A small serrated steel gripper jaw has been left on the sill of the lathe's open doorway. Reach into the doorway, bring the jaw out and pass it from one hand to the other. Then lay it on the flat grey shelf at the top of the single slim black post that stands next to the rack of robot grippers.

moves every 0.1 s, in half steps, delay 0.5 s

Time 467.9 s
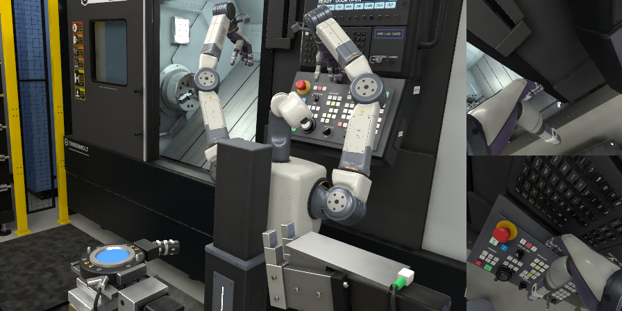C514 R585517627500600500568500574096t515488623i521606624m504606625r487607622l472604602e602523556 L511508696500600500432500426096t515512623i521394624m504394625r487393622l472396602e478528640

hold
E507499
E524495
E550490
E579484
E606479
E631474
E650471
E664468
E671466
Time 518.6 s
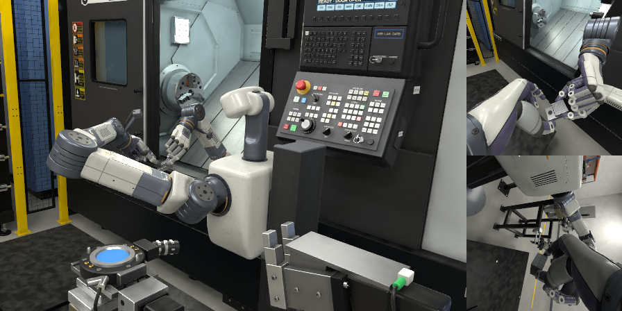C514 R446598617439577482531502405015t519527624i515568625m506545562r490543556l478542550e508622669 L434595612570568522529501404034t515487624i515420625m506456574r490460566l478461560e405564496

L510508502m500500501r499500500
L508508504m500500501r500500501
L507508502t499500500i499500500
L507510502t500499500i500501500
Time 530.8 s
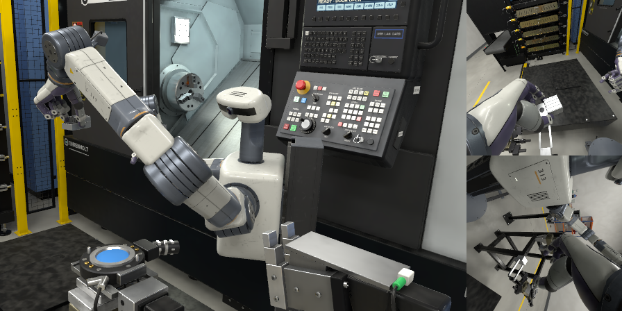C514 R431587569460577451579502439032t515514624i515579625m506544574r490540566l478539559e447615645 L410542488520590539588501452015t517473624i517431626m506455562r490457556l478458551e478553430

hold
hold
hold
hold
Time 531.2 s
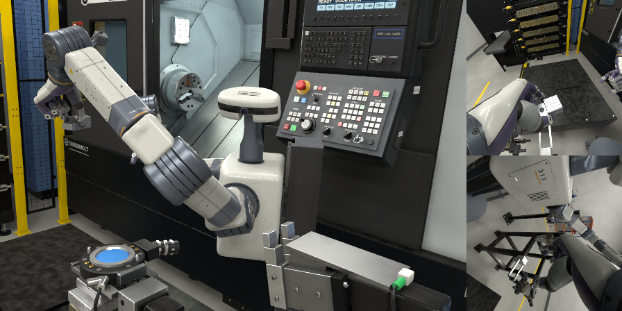C514 R431587569460577451579502439032t515514624i515579625m506544574r490540566l478539559e447615645 L410542488520590539588501452015t517473624i517431626m506455562r490457556l478458551e478553430

hold
hold
R500498500 L500496500
R500488500e500488500 L500488500e500488500
R500476500e500476500 L500474500e500474500
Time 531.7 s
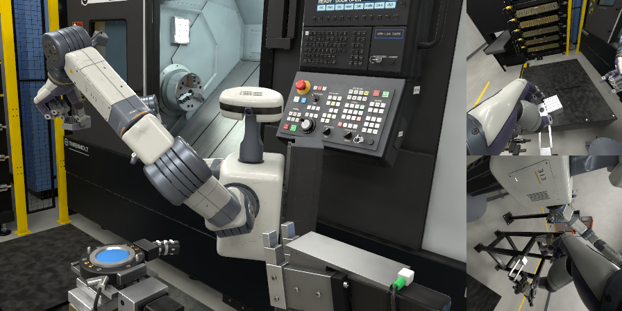C514 R431587569460577451579502439032t515514624i515579625m506544574r490540566l478539559e447615645 L410542488520590539588501452015t517473624i517431626m506455562r490457556l478458551e478553430

R502462500e500462500 L502460500e500462500
R502452502e498454498 L502450500e499454504
R502446502e498448498 L502446502e499450506
R500452500e498452498 L500450502e499452504
R500458500e500456500 L500454500e498456500
R500456500e500456500 L500454500e498456500
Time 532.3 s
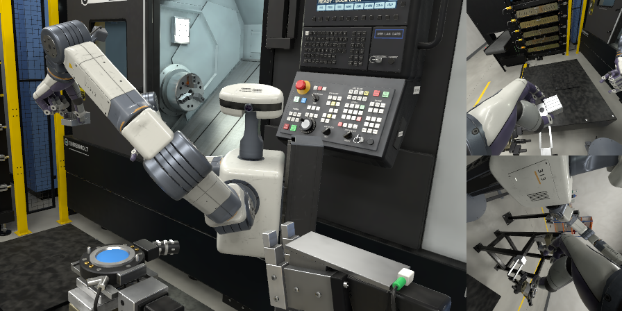C514 R431583569460577451579502439032t515514624i515579625m506544574r490540566l478539559e447610645 L410538488520590539588501452015t517473624i517431626m506455562r490457556l478458551e478548430

R500454500e500454500 L500454500e500456500
R500454500e500456500 L502454500e500454500
R500458500e500458500 L502456500e502456500
R500460500e500460500 L500458500e500458500
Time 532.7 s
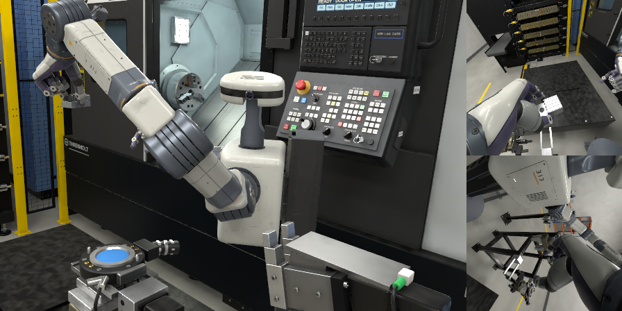C514 R431572569460577451579502439032t515514624i515579625m506544574r490540566l478539559e446600645 L410528488520590539588501452015t517473624i517431626m506455562r490457556l478458551e478538431

R500458500e500458500 L500456500e500456500
R500456500e500456500 L500454500e500454500
R502456502e500456500 L500454500e500454500
R502458502e500458502 L500456500e500458498
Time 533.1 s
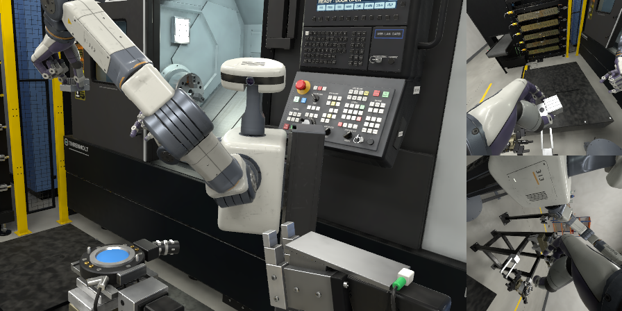C514 R431563569460577451579502439032t515514624i515579625m506544574r490540566l478539559e446591645 L410518488520590539588501452015t517473624i517431626m506455562r490457556l478458551e478529431

R502466500e503464503 L500466500e501462494
R500480500 L500478500e503476495
hold
L500498500
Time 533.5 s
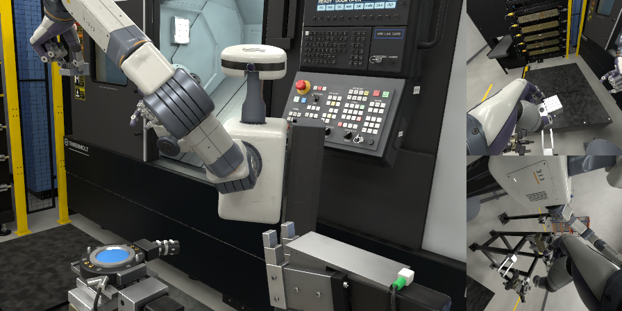C514 R431554569460577451579502439032t515514624i515579625m506544574r490540566l478539559e446582645 L410509488520590539588501452015t517473624i517431626m506455562r490457556l478458551e478520431

hold
hold
hold
hold
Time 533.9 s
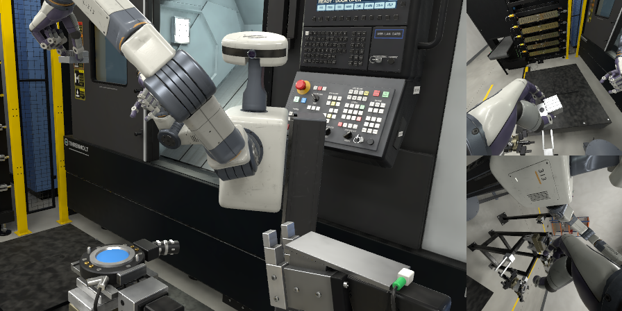C514 R432550569460577451579502439032t515514624i515579625m506544574r490540566l478539559e447577645 L410505488520590539588501452015t517473624i517431626m506455562r490457556l478458551e478515430

B500500504
B500500512
B500500522
B500500531
B500500541
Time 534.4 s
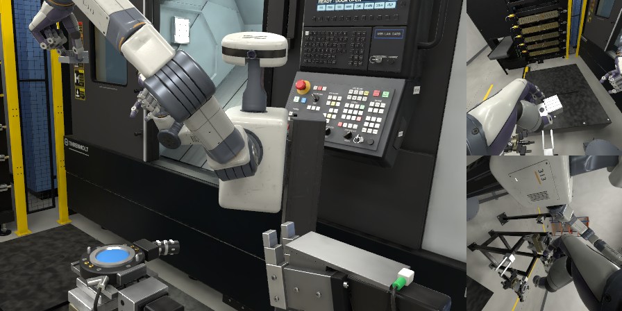C514 R431550569460577451579502439032t515514624i515579625m506544574r490540566l478539559e447577645 L410505488520590539588501452015t517473624i517431626m506455562r490457556l478458551e478515430

B500500549
B500500556
B500500563
B500500570
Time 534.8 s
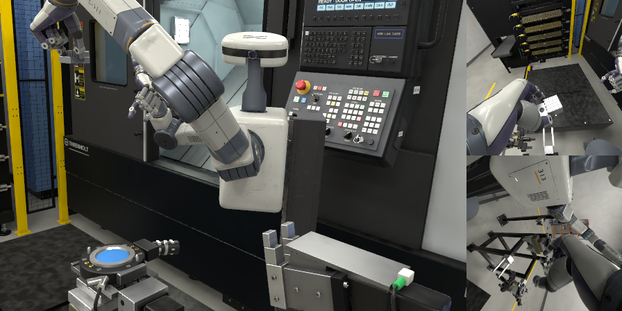C514 R430550563463577448582502443032t515514624i515579625m506544574r490540566l478539559e441577640 L413505482518590540591501458015t517473624i517431626m506455562r490457556l478458551e485515427

B500500575
B500500579
B500500582
B500500582
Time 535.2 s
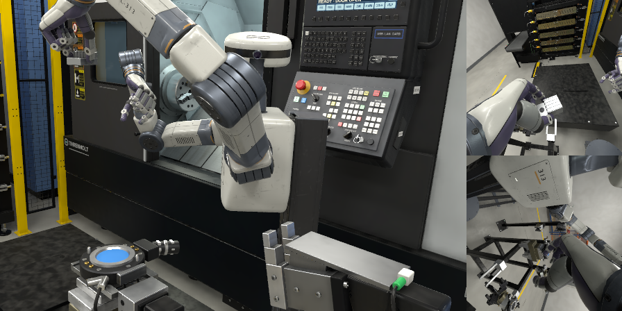C514 R429550547472577443591502457032t515514624i515579625m506544574r490540566l478539559e428577625 L426505464511590543596501473015t517473624i517431626m506455562r490457556l478458551e505515421

B500500582
B500500582
B500500581
B500500576
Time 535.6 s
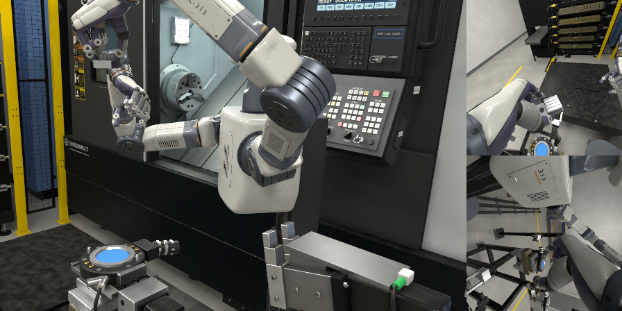C514 R432550523486577438598502480032t515514624i515579625m506544574r490540566l478539559e413577599 L448505442501590544600501496015t517473624i517431626m506455562r490457556l478458551e535515419

B500500573
B500500568
B500500562
B500500554
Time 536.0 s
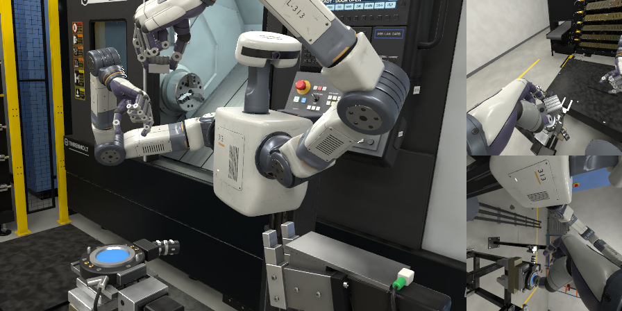C514 R441550501501577437600502504032t515514624i515579625m506544574r490540566l478539559e404577569 L477505425490590543598501520015t517473624i517431626m506455562r490457556l478458551e567515424

B500500547
B500500538
B500500530
B500500520
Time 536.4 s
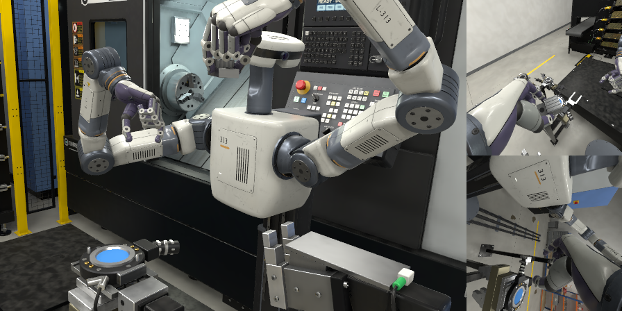C514 R453550484514577438597502524032t515514624i515579625m506544574r490540566l478539559e403577543 L503505417481590540592501539015t517473624i517431626m506455562r490457556l478458551e591515434

B500500510
L499498501
hold
hold
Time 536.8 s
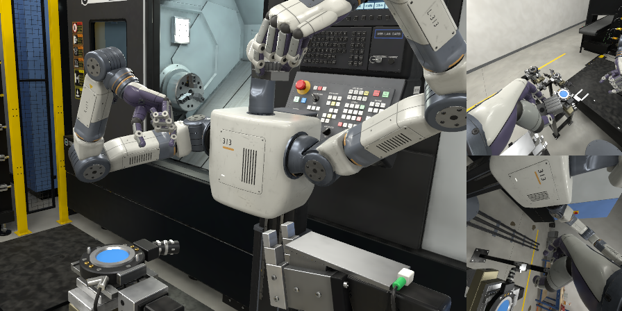C514 R461550475521577440594502535032t515514624i515579625m506544574r490540566l478539559e404577528 L519505414477590538587501550015t517473624i517431626m506455562r490457556l478458551e604515442

hold
hold
E497500
E480501
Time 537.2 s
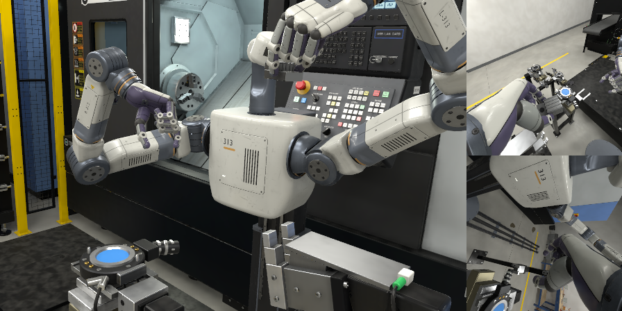C514 R463550474522577441593502537032t515514624i515579625m506544574r490540566l478539559e404577526 L521505414476590537586501552015t517473624i517431626m506455562r490457556l478458551e606515443

E450503
E415505
E386507
E373508
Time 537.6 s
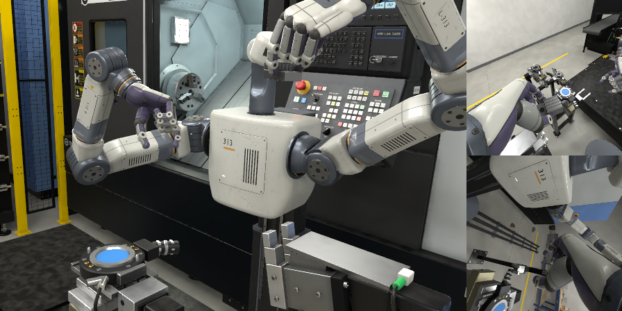C514 R463550474522577441593502537032t515514624i515579625m506544574r490540566l478539559e404577526 L521505414476590537586501551015t517473624i517431626m506455562r490457556l478458551e606515443

E377508
E399506
E434504
hold
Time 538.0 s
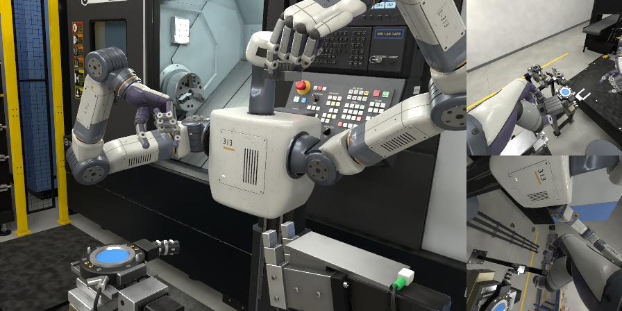C514 R463550474522577441593502537032t515514624i515579625m506544574r490540566l478539559e404577526 L521505414476590537586501551015t517473624i517431626m506455562r490457556l478458551e606515443

hold
hold
hold
hold
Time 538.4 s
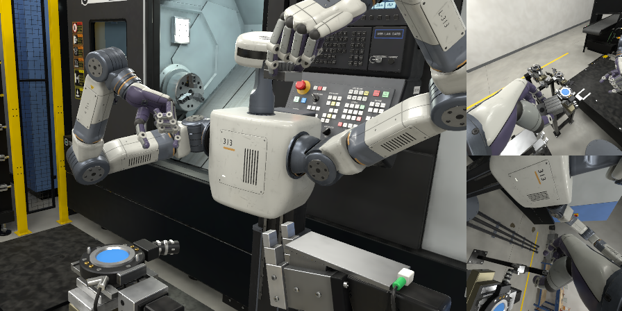C514 R463550474522577441593502537032t515514624i515579625m506544574r490540566l478539559e404577526 L521505414476590537586501551015t517473624i517431626m506455562r490457556l478458551e606515443

hold
L506506492500498500500
L510514484
L518524472500496500500
L523534462500494500500
L529544452500492500500
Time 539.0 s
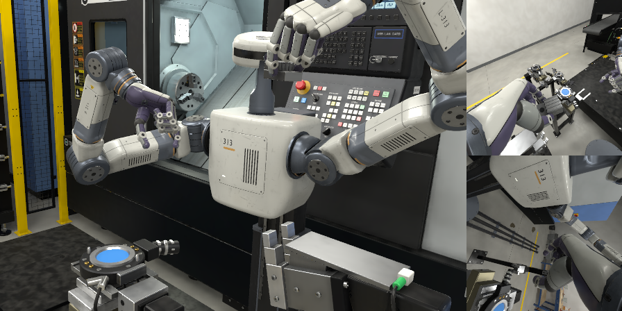C514 R463550474522577441593502537032t515514624i515579625m506544574r490540566l478539559e404577526 L521505414476590537586501551015t517473624i517431626m506455562r490457556l478458551e606515443

L533552449500490500500
L533556447500490500500
L531556449500490500500
L531556451500490500500
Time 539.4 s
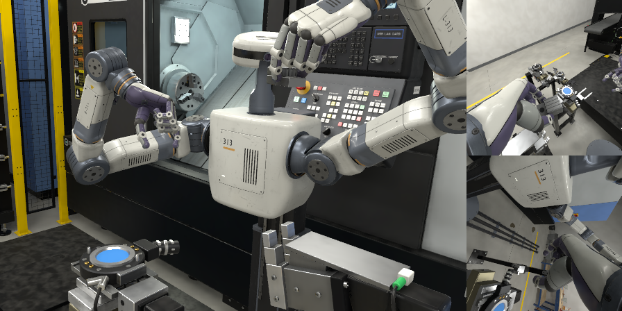C514 R463550474522577440593502537032t515514624i515579625m506544574r490540566l478539559e404577526 L524509410476590537585501553015t517473624i517431626m506455562r490457556l478458551e608518442

L529554454500490500500
L529554454500490500500
L529554454500490500500
L527554458500490500500
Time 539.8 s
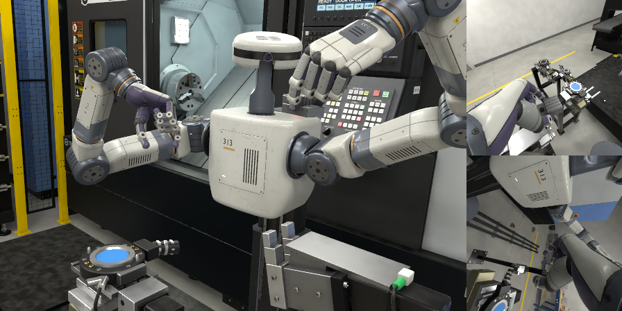C514 R463550474522577441593502537032t515514624i515579625m506544574r490540566l478539559e404577526 L530520400473590535581501559015t517473624i517431626m506455562r490457556l478458551e613526441

L523556462500490500500
L521556466498490500500
L521552468498490500500
L516544476500490500500
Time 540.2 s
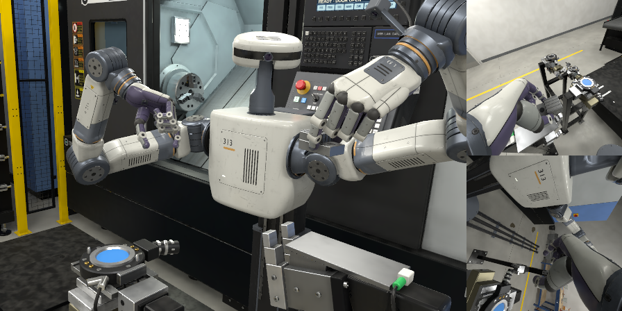C514 R463550474522577441593502537032t515514624i515579625m506544574r490540566l478539559e404577526 L536531390471590533576501564015t517473624i517431626m506455562r490457556l478458551e616533440

L512536484500492500500
L506528492
L504518494500496500500
L502508498
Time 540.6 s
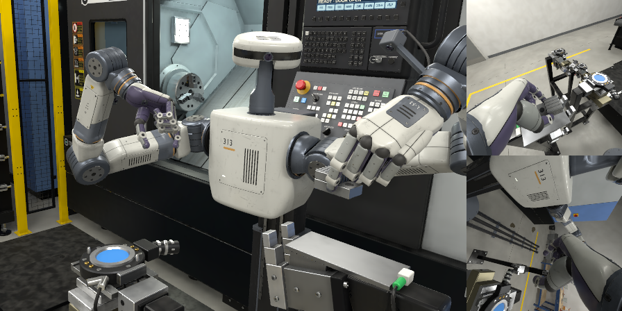C514 R463550474522577441593502537032t515514624i515579625m506544574r490540566l478539559e404577526 L541543382468590531572501570015t517473624i517431626m506455562r490457556l478458551e619540440

hold
hold
hold
hold
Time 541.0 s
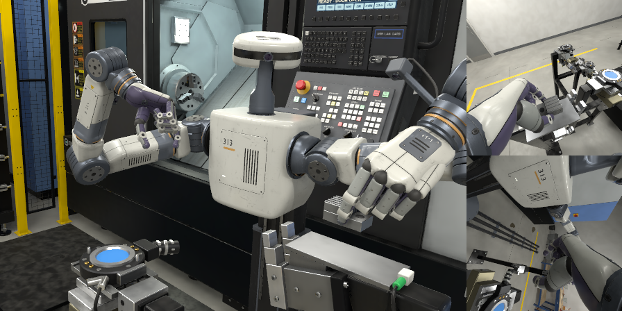C514 R463550474522577441593502537032t515514624i515579625m506544574r490540566l478539559e404577526 L543551379467590530568501573015t517473624i517431626m506455562r490457556l478458551e621545440

L500498500
L500502500
L500508500
L500512502
L500510502
L498510502
L498510502
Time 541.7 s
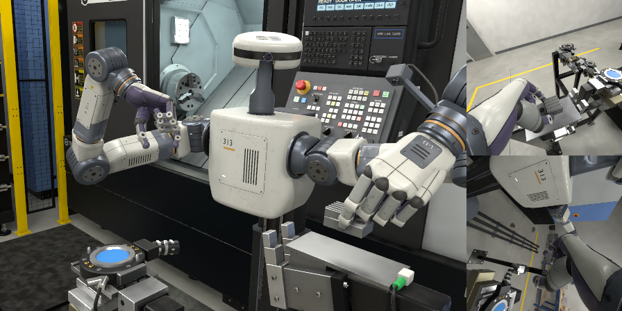C514 R463550474522577441593502537032t515514624i515579625m506544574r490540566l478539559e404577526 L543552378467590529568501574015t517473624i517431626m506455562r490457556l478458551e621545440

L500510502
L500510500
L500510500
L500512502
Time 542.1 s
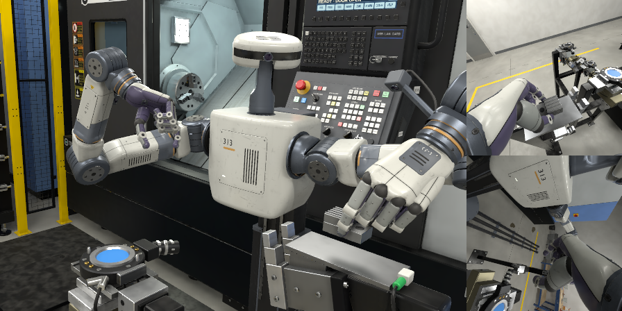C514 R463550474522577441593502537032t515514624i515579625m506544574r490540566l478539559e404577526 L543554378467590529568501574015t517473624i517431626m506455562r490457556l478458551e622546440

L498512502
L498510502
L500508500
L500506500
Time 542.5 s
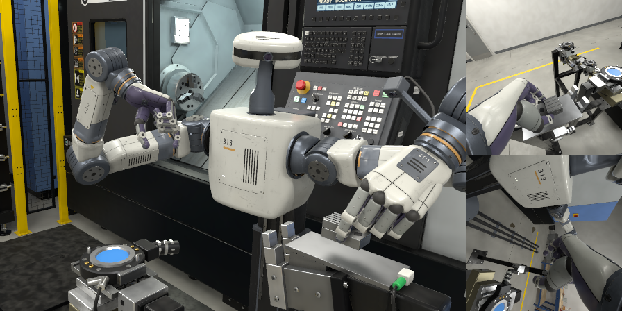C514 R463550474522577441593502537032t515514624i515579625m506544574r490540566l478539559e404577526 L543556379467590529568501574015t517473624i517431626m506455562r490457556l478458551e622548440

L500504500
L500504502
hold
L500502500
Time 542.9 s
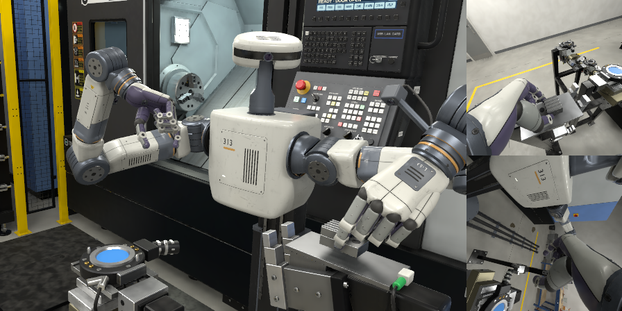C514 R463550474522577441593502537032t515514624i515579625m506544574r490540566l478539559e404577526 L542559379467590529568501574015t517473624i517431626m506455562r490457556l478458551e623549440

L500502500
L500504500
L502504500
hold
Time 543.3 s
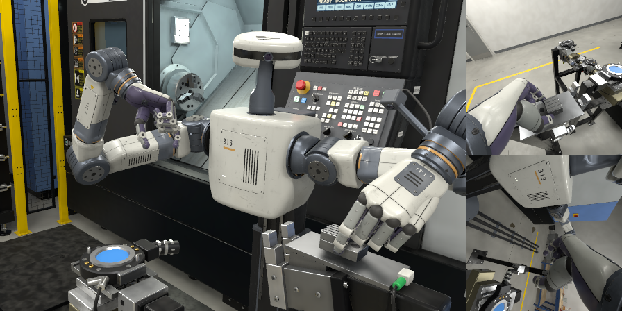C514 R463550474522577441593502537032t515514624i515579625m506544574r490540566l478539559e404577526 L542560379467590529568501574015t517473624i517431626m506455562r490457556l478458551e623551441

L500498500
hold
hold
hold
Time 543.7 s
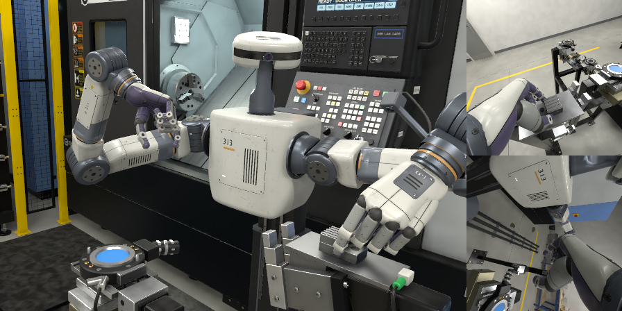C514 R463550474522577441593502537032t515514624i515579625m506544574r490540566l478539559e404577526 L542561379467590529568501574015t517473624i517431625m506455562r490457556l478458551e623551441

hold
hold
hold
L500500502
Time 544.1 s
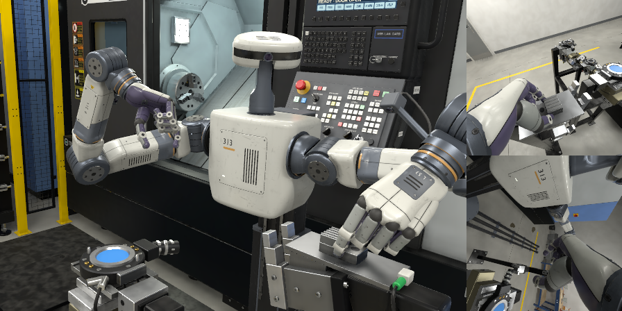C514 R463550474522577441593502537032t515514624i515579625m506544574r490540566l478539559e404577526 L542561379467590529568501574015t517473624i517431626m506455562r490457556l478458551e623551441

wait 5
Lt501483495i501519494
Lt500501500i500501500
Lt500502500i500498500
L500502500t500503500i501496500
Lt500511500i501490500m500501503r500501502l500501501
Lt499513500i500488500m500501507r500503503l500501504
Lt499508500i499495500m500502507r500502506l500501503
Lt499502500m500500506r500501504l501501505
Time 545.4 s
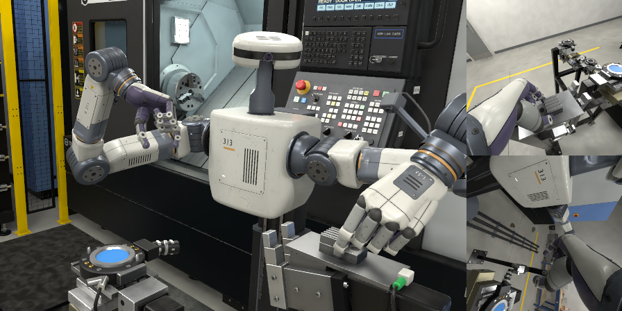C514 R463550474522577441593502537032t515514624i515579625m506544574r490540566l478539559e404577526 L542561379467590529568501574017t517475624i516430626m506455562r490457556l478458551e623551441

L500496500t499500500i499501500m500500505r500500503l500500503
L500490500r500500502l500500503
L500478500t499503500i499497500m500500503r500500502
L500466500r500500502
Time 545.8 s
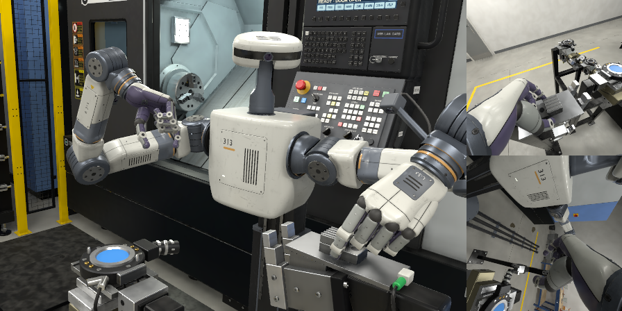C514 R463550474522577441593502537032t515514624i515579625m506544574r490540566l478539559e404577526 L542561379467590529568501574030t516484624i517421626m506456566r490459558l478459552e623551441

L500452504t500506500i500494500r500500502l501500501
L502440508t500504500r500500502
L506432518t500507500i500493500r500500502
L510428528l500501501
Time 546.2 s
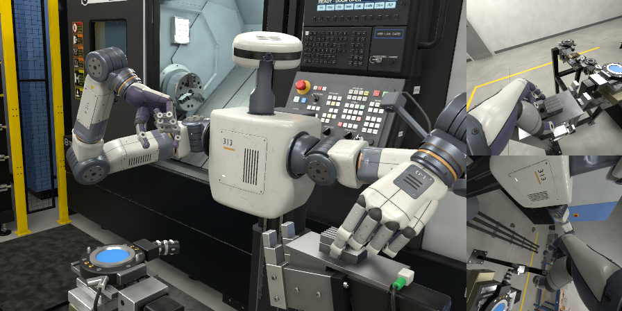C514 R463550474522577441593502537032t515514624i515579625m506544574r490540566l478539559e404577526 L542560379467590529568501574034t515487624i515420626m506457573r490460563l478460557e623550441

L513428540t500508500i500492500
L517432548
L519436554t500508500i500492500
L521442558
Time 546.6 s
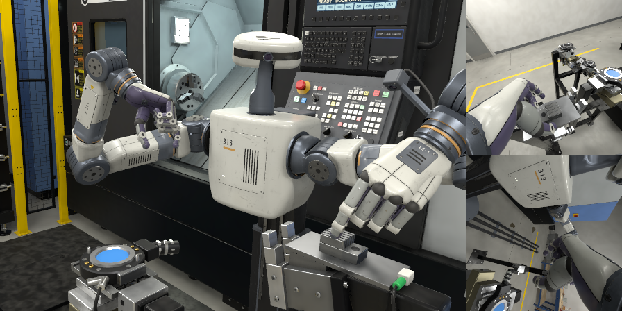C514 R463550474522577441593502537032t515514624i515579625m506544574r490540566l478539559e404577526 L543550380467590529567501574042t515492624i515414626m506457574r490460565l479460559e621544441

L519450556t500508500i500494499
L515462548i500496499
L511472536t500506498i500494498
L510482526t500504499
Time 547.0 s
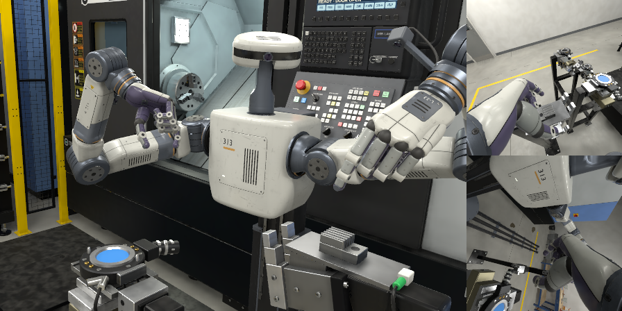C514 R463550474522577441593502537032t515514624i515579625m506544574r490540566l478539559e404577526 L546535388467590529567501574055t515501624i515405626m506457574r490460566l478461559e622541443

L506490516
L502496508
hold
hold
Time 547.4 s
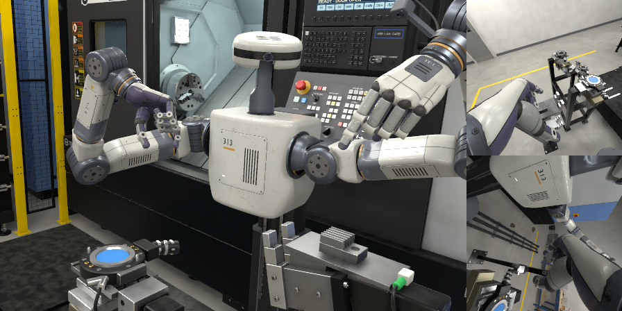C514 R463550474522577440593502537032t515514624i515579625m506544574r490540566l478539559e404577526 L549526399466590529567501574067t515509624i515398625m506457574r490460566l478461559e624541445

hold
hold
hold
hold
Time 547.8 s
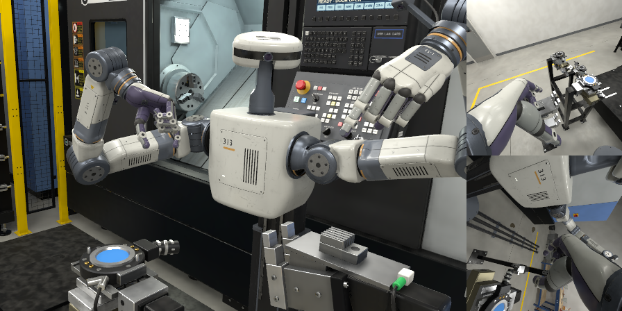C514 R463550474522577441593502537032t515514624i515579625m506544574r490540566l478539559e404577526 L550524402467590529568501574072t515513623i515395624m506457574r490460566l478461559e624541445

hold
hold
hold
hold
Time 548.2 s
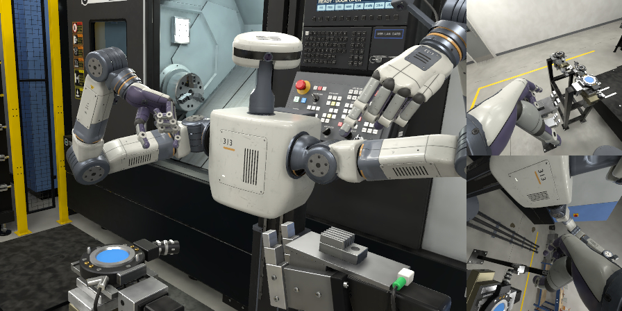C514 R463550474522577441593502537032t515514624i515579625m506544574r490540566l478539559e404577526 L550524402467590529568501574072t515513623i515395624m506457574r490460566l478461559e624541445

hold
hold
hold
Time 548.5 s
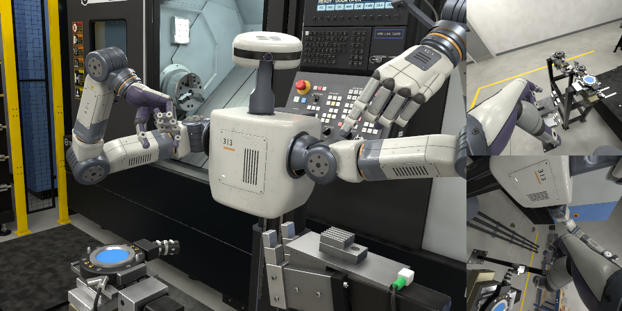C514 R463550474522577441593502537032t515514624i515579625m506544574r490540566l478539559e404577526 L550524402467590529568501574072t515513623i515395624m506457574r490460566l478461559e624541445

hold
hold
hold
hold
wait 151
done
